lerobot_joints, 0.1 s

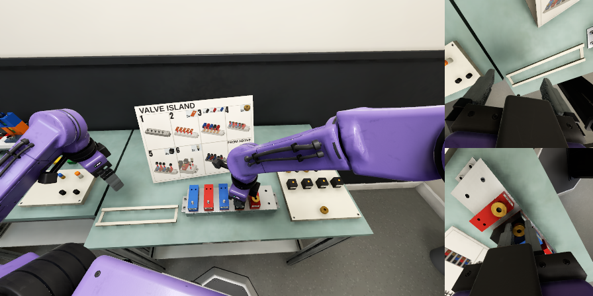R joints 146 -12 41 110 -10 -46 171, 375 23 81, 0 0 -100, -98 18 0, 24. L joints 135 115 62 132 -35 -147 61, 311 437 148, 0 0 -100, -32 -95 0, 92. Torso joints 716. Base. Head 14 49. Camera 126 19 609, 64 16 -75, 25 -97 0
{"right_j1.pos": 146.3, "right_j2.pos": -11.7, "right_j3.pos": 41.3, "right_j4.pos": 110.1, "right_j5.pos": -10.5, "right_j6.pos": -45.6, "right_j7.pos": 170.6, "right_grip.pos": 25, "left_j1.pos": 135.0, "left_j2.pos": 114.8, "left_j3.pos": 62.3, "left_j4.pos": 132.2, "left_j5.pos": -34.8, "left_j6.pos": -146.7, "left_j7.pos": 61.5, "left_grip.pos": 98, "t1.pos": 715.9, "forward.pos": 0.0, "left.pos": 0.0, "turn_left.pos": 0.0, "pan.pos": 14.3, "tilt.pos": 48.6}

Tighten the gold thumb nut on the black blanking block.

{"right_j1.pos": 146.4, "right_j2.pos": -11.9, "right_j3.pos": 41.2, "right_j4.pos": 110.3, "right_j5.pos": -10.5, "right_j6.pos": -45.2, "right_j7.pos": 170.9, "right_grip.pos": 0, "left_j1.pos": 135.0, "left_j2.pos": 114.9, "left_j3.pos": 62.3, "left_j4.pos": 132.2, "left_j5.pos": -34.8, "left_j6.pos": -146.7, "left_j7.pos": 61.5, "left_grip.pos": 98, "t1.pos": 715.8, "forward.pos": 0.0, "left.pos": 0.0, "turn_left.pos": 0.0, "pan.pos": 14.2, "tilt.pos": 48.6}
